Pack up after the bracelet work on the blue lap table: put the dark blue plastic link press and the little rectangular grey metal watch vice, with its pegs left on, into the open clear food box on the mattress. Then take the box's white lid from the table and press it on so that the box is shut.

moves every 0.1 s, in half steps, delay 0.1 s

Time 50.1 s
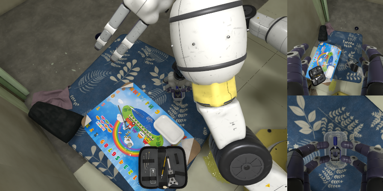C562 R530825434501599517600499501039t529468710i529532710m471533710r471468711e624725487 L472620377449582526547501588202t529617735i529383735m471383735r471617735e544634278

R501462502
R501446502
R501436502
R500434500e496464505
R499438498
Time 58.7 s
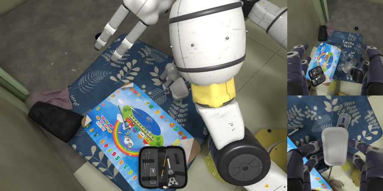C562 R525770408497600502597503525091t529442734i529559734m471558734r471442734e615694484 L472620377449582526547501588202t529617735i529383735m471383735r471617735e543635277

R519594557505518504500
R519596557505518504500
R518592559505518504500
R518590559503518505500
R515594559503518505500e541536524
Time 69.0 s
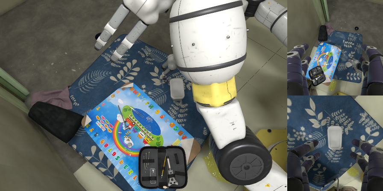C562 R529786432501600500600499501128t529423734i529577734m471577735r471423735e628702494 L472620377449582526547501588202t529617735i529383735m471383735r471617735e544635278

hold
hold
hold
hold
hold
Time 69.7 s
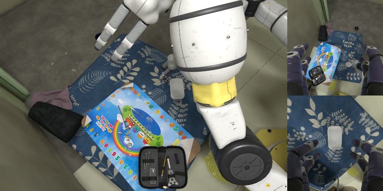C562 R529786432501600500600499501128t529423734i529577734m471577735r471423735e628702494 L472620377449582526547501588202t529617735i529383735m471383735r471617735e544635278

done
